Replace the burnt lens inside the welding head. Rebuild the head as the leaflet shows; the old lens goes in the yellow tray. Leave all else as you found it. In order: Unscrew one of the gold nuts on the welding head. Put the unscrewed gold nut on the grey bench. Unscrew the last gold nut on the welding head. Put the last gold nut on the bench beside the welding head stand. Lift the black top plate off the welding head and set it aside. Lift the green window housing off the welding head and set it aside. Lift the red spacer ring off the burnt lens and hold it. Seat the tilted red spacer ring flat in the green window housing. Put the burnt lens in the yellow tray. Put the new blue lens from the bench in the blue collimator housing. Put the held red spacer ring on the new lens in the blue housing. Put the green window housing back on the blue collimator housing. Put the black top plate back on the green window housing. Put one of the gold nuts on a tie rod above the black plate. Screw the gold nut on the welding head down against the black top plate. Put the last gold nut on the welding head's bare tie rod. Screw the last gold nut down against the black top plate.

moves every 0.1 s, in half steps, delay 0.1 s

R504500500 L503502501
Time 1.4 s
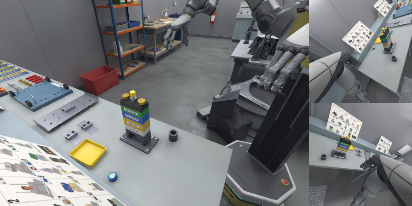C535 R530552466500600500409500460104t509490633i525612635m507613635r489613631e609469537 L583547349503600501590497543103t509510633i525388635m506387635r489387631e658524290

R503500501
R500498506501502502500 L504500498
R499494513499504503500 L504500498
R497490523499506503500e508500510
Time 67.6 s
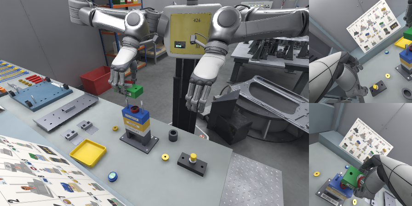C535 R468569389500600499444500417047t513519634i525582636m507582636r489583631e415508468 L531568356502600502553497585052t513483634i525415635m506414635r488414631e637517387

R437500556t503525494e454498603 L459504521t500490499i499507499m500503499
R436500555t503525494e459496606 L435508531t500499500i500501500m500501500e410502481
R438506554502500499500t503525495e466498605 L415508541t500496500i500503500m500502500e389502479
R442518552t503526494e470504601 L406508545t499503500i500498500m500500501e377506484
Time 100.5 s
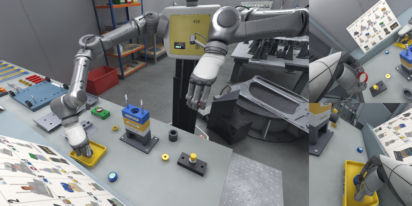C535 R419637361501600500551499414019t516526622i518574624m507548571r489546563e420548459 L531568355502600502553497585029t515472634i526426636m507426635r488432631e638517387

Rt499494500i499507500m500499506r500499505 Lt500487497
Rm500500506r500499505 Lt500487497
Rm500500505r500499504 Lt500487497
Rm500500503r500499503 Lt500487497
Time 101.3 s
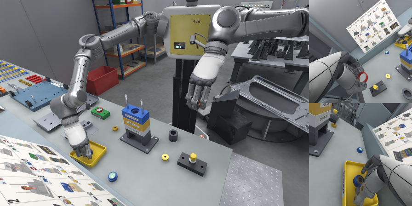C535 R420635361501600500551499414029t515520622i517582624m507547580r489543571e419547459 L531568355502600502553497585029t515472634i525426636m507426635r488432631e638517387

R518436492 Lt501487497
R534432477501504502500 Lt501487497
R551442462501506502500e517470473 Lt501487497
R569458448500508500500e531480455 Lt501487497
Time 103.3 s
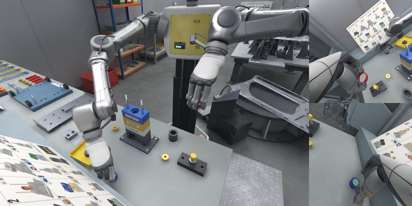C535 R452632334501600500541500409029t515520622i517582624m507547580r489543571e442548436 L531568355502600502553497585029t515472634i525427635m507426635r488432631e638517387

R505530507 Lt501487497
R504514505 Lt501487497
R507506506 Lt501487497
R507502506 Lt501487497
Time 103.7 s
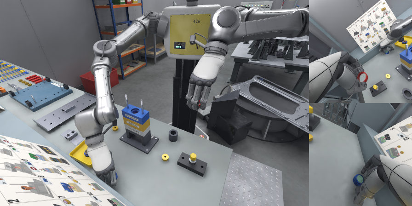C535 R452638335501600500541500409029t515520622i517582624m507547580r489543571e444552436 L531568355502600502553497585029t515472634i525427635m507426635r488432631e638517387

Lt501487497
Lt501487497
Lt501487497
Lt501487497
Rt500501500i500498500 Lt501487497
R503498503t501504500i501495500 Lt501487497
R505498502 Lt501487497
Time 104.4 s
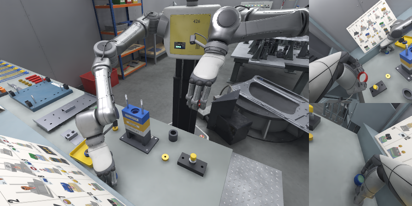C535 R452638335501600500541500409028t515520622i517580624m507547580r489543571e444552436 L531568355502600502553497585029t515472634i525427635m507426635r488432631e638517387

Ri500495500 Lt501487497
Rt501504500i500495500 Lt501487497
Rt501504500i501495500 Lt501487497
Rt501505500i501495500 Lt501487497
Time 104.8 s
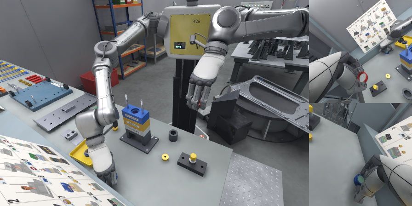C535 R453638334501600500541500409019t515525622i517574624m507547580r489543571e445552436 L531568355502600502553497585029t515472634i525427635m507426635r488432631e638517387

Rt501505500i501495500 Lt501487497
Rt500503499i500497499 Lt501487497
Rt500504499i500496498m500500497r500500497 Lt501487497
R504500505501500502500 Lt501487497
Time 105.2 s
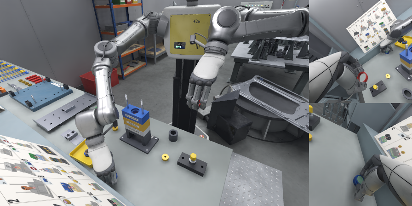C535 R452638334501600500541500409016t516527622i518571624m507547580r489543571e445552436 L531568355502600502553497585029t515472634i525427635m507426635r488432631e638517387

R504500505t501507498i501494498m500500496r500500497 Lt501487497
Rt500508498i501493498m500500497r500500497 Lt501487497
Rt500508498m500500497r500500497 Lt501487497
Rt500509498i501492498m500500497r500500497 Lt501487497
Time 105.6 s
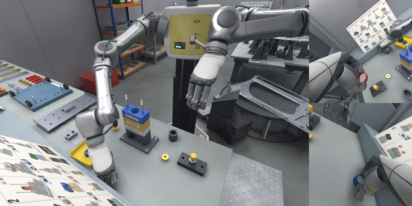C535 R452638334501600500541500409016t516527622i518571623m507547575r489544567e445552436 L531568355502600502553497585029t515472634i525427635m507426635r488432631e638517387

R504494505t501510498i502491497m500500497r500501497 Lt501487497
R504486505e496494502 Lt501487497
R504472505t501510497m500500497r500501497 Lt501487497
R504460505t501509497i501490496m500500497 Lt501487497
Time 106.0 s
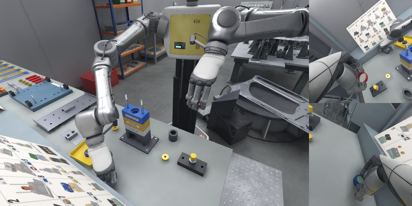C535 R452636334501600501541500409015t516528623i518571624m507547572r489545563e444549436 L531568355502600502553497585029t515472634i525427635m507426635r488432631e638517387

R506462504 Lt501487497
R505472507t501509497m500501498r500501499 Lt501487497
R506484504 Lt501487497
Rt500508498i501492497r500501499 Lt501487497
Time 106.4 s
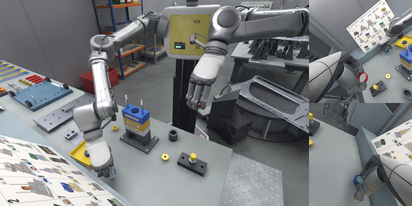C535 R452629334500600500541500409016t516528622i518571624m507548569r489545561e441545436 L531567355502600502553497585029t515472634i525427635m507426635r488432631e638517387

Rt500505499i501494498 Lt501487497
Rt500504499i501495498m500500501r500500501 Lt501487497
R505494507m500500502 Lt501487497
R506482508500502500500r500500502 Lt501487497
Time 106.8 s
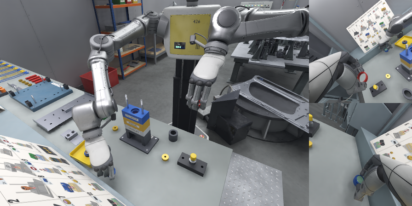C535 R452629334501600501541500409016t516528622i518571624m507548569r489546561e441544437 L531568355502600502553497585029t515472634i525427635m507426635r488432631e638517387

R506462510t500505499 Lt501487497
R510434513498504501500e471452514 Lt501487497
R511412515498506501500t500505499m500499501r500499501e468432517 Lt501487497
R512400519500508500500t501506498i501494498r500499500e470426521 Lt501487497e473500492
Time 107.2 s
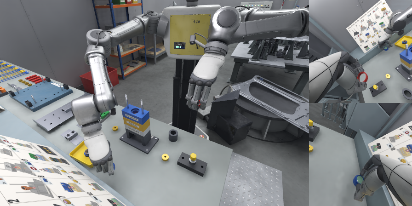C535 R453619336501600500539499408016t516528623i518571624m507548570r489546563e436532439 L531568355502600502553497585029t515472634i525427635m507426635r488432631e638517387

R514396523502508499500t500507498i501493498m500500499r500500499 Lt501487497
R515394526503506501500t500508498m500501498r500501498 Lt501487497
R517396532501506502500t500509498i501491497m500501498r500501498e473434535 Lt501487497
R519396535500508500500t501510497e475432539 Lt501487497
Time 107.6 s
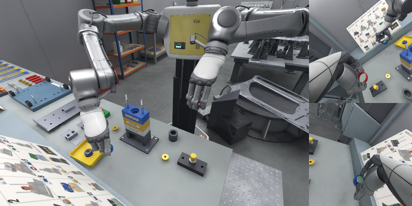C535 R455596340500600500533500406016t516528622i518571624m507548569r489546562e431514445 L531568355502600502553497585029t515472634i525427635m507426635r488432631e638517387

R523400540502508499500t501510497i502490496m500500499e478436541 Lt501487497
R529414549502506499500t501510497e477444544 Lt501487497
R532436561502506499500t501510497 Lt501487497
R539460573502506499500t500510497 Lt501487497
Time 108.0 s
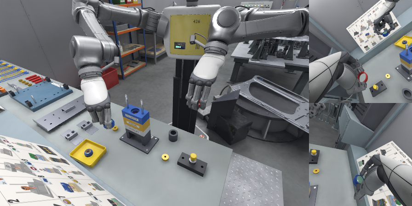C535 R460576350500600499528499404016t516528622i518571624m507548568r489546561e426499455 L531567355502600502553497585029t515472634i525427635m507426635r488432631e638517387

R545482588502504499500t500510497 Lt501487497
R548494595502504499500t500510497 Lt501487497
R549504597502504499500t500510498e466498555 Lt501487497
R544518586503504501500t500510498 Lt501487497
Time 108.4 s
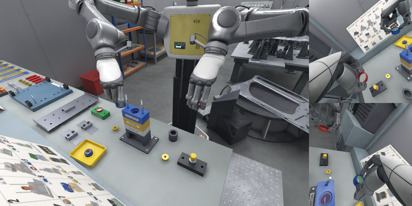C535 R468572368500600499524499403016t516528622i518571624m507548568r489546561e420496466 L531568355502600502553497585029t515472634i525427635m507426635r488432631e638517387

R537532569 Lt501487497
R526552543
R515568522502500499500
R508568510t501508498i501492497
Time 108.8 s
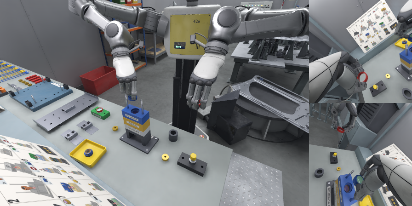C535 R475580381500600499523499403016t516528623i518571624m507548568r489546561e416503468 L531567356502600502553497585029t515472634i525427635m507426635r488432631e638517387

R503556503t500505498i500494498
R503534503t500504498i500495498m500500501r500500501
R505518502m500500502e494510507
R504508500t500505499r500499502
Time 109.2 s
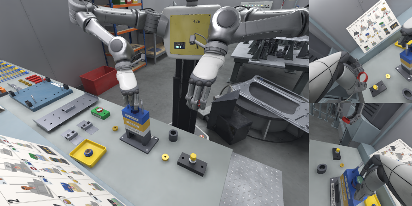C535 R475590381500600500522500403016t516527622i518571624m507548569r489546561e416509466 L531568355502600502553497585029t515472634i525427635m507426635r488432631e638517387

R503504501m500499502
R503504501
hold
hold
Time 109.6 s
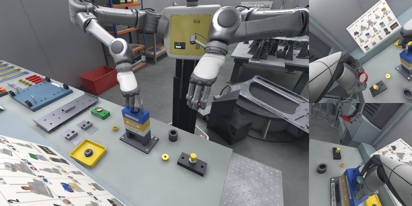C535 R475591381500600500523500403016t516527623i518571624m507547571r489545563e416509466 L531568355502600502553497585029t515472634i525427635m507426635r488432631e638517387

hold
hold
hold
hold
R503502501
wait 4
R503502501
R501508502
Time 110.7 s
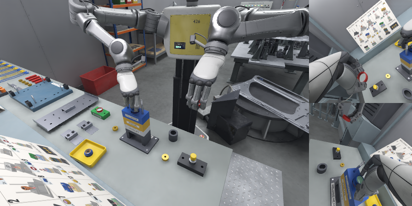C535 R475591381500600500523500403016t516527623i518571624m507547571r489545563e416509466 L531568355502600502553497585029t515472634i525427635m507426635r488432631e638517387

R501512502
R503510501
R505506502
R505504502
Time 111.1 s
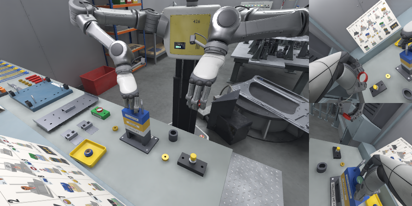C535 R475593381500600500522500403016t516527623i518571624m507547571r489545563e416511466 L531568355502600502553497585029t515472634i525427635m507426635r488432631e638517387

hold
hold
hold
R503502501
R503504501
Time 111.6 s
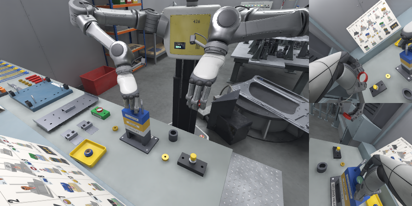C535 R475593381500600500522500403016t516527623i518571624m507547571r489545563e416511466 L531568355502600502553497585029t515472634i525427635m507426635r488432631e638517387

R503506503
R503506503
hold
hold
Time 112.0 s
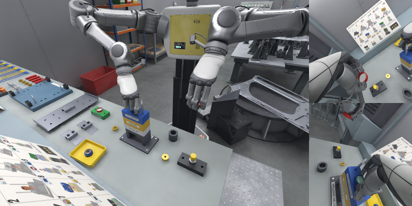C535 R475594381500600500522500403016t516527623i518571623m507547571r489545563e415512466 L531568355502600502553497585029t515472634i525427635m507426635r488432631e638517387

R505502502
hold
Rt500504499i500497499
Rt500501500i500499500
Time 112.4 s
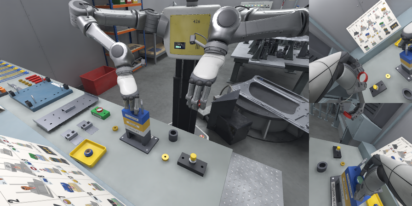C535 R475595381500600500522500403016t516527623i518571624m507547571r489545563e415512466 L531568355502600502553497585029t515472634i525427635m507426635r488432631e638517387

Rt500499500i500501500
Lt501488497m499504499r500501500
Rt500498500i500502500 Lt501487497
Rt500498500i500502500 Lt501487497m500504499
Rt499496500i499504500m500500502r500499502 Lt501487497
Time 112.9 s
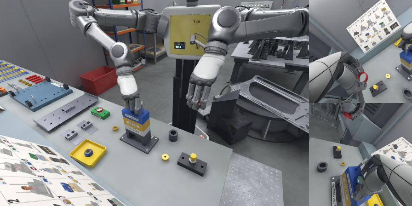C535 R475595381500600500523500403018t516526623i518573624m507547571r489545563e415512466 L531568355502600502553497585028t515471634i525427635m506427635r488432631e638517387

Rt499494500i499507500m500500505r500499505 Lt501486497
Rt499494500i499507500m500500506r500499506 Lt501486496
Rt499497500m500500506r500499505 Lt501488497i499509498m500503499
Ri500502500r500499503 Lt501490498i499508499m500502500
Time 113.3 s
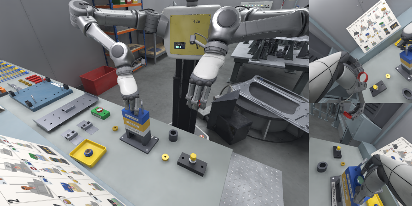C535 R475595381500600500523500403028t515520623i517580624m507547577r489544568e415512466 L531568355502600502553497585028t515472634i525427635m507427635r488433631e638517387

Rm500500502r500500502 Lt501490498
Rm500500501 Lt501490498
Rm500500501 Lt501490498
hold
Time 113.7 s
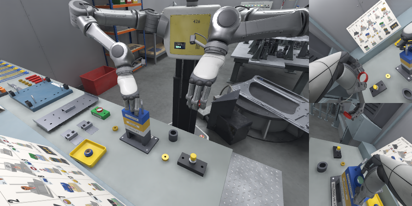C535 R475595381500600500523500403028t515520623i517581624m507547580r489544571e415512466 L531568355502600502553497585029t515472634i526427636m507427636r488433631e638517387

hold
R503500501
R503492501
R504478500
R504456500
R503438501 L501500502
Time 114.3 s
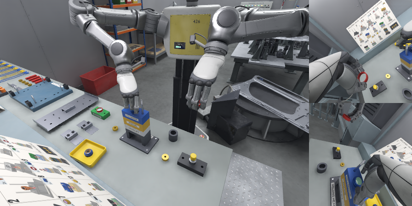C535 R475590381500600500523500403028t515520623i517581624m507547580r489544571e416508467 L531568355502600502553497585029t515472634i526427636m507427636r488433631e638517387

R498426505500502500500 L490502508
R493426514500506500500e495446541 L473504518
R475442528502510499500 L449506528
R455464542502516499500 L427508539
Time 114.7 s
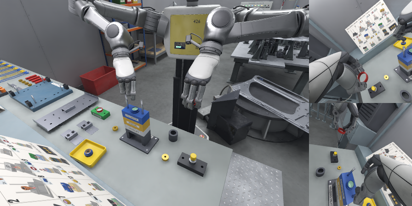C535 R472574384501600500518499402028t515520623i517581624m507547580r489544571e415497474 L524568359502600503553497585029t515472634i526427636m507427636r488433631e631518385

R437486556500522500500 L414508544
R427502565501526502500 L409506546e384504485
R427518565503526501500 L409508546t502488498i498509498m500503499e378502492
R433530562503526501500 L411508546e378502498
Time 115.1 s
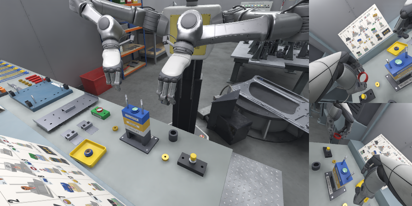C535 R456574397501600499500499400028t515520623i517581624m507547580r489544571e409498491 L504570368503600502553497585029t515472634i525426636m507427636r488433631e611519382

R436544559501528502500 L411508546t502487497i498510497e377502505
R438556558501528502500 L412508545t502488497i499509497
R439562556502526499500 L418514543t502489497
R440562555502526499500 L429524538i499509498
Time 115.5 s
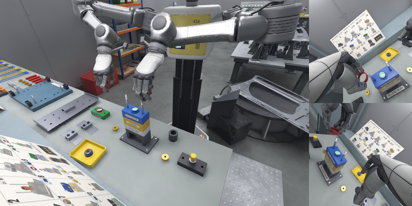C535 R441585410501600500479500402028t515520623i517581624m507547580r489544571e405504505 L484572378503600503553496585029t515472634i525426635m507427636r488433631e590520384

R440562555501528502500 L451540529t502486497i499510498
R440562555501526502500 L475554517t502485497
R445568551500524500500e499514535 L492558508t502485496i499511497e459534510
R449574545500522500500e496520532 L503554501t501490498i499509498m500502499e469530509
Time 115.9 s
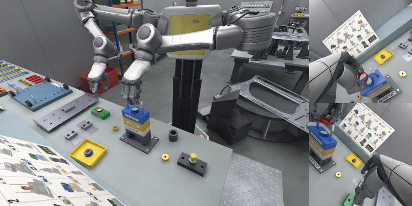C535 R428599422501600500460500408028t515520623i517581624m507547580r489544571e403509515 L476582382503600502553496585028t515471634i525426636m507427636r488433631e582527385

R456580540500518500500e495534524 L504536500
R460588538500516500500e495538513 L503520501
R463584535501516502500e494534502 L501508502
R465574532501514502500e494530502 L503506501
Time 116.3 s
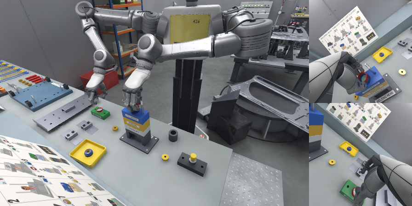C535 R418617430501600500449500414028t515520623i517581624m507547580r489544571e402516517 L476588382502600502553497585029t515472634i526426636m507427635r488433631e582530386

R477556523500510500500e495524504
R489538515500506500500e497518499
R497518508
hold
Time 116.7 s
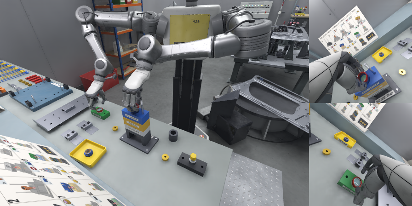C535 R414626434501600500444500417028t515520623i517581624m507547580r489544571e402519516 L476588382502600502553497585029t515472634i526426636m507427635r488433631e582530386

hold
hold
hold
L503500503
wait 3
Ri500502501m500500501
Rt499495505i501509507m499501512r500499506
Rt496485511i503520512m498510534r499500526
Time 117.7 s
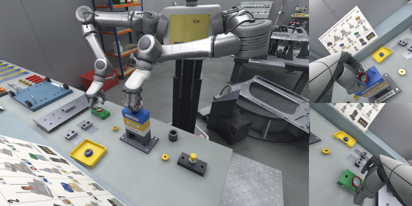C535 R414626434501600500444500417029t515519623i517583625m507547581r489544571e402519516 L476588382502600502553497585029t515472634i526426636m507427635r488433631e582530386

Rt495475510i504525509m499540549r498529553
Rt496478505i506519503m500556540r498559552
Ri506509499m502546517r501559529
Rt499494499m501526502r501539506
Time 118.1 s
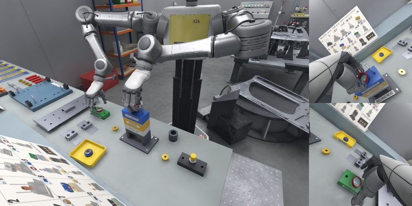C535 R414626434501600500444500417092t509494634i522611635m505593635r487585632e402519516 L476588382502600502553497585029t515472634i526426636m507427635r488433631e582530386

Rm501513499r501519498
hold
hold
R504512498t501506501i500498500m500494500r500496500 L503502501
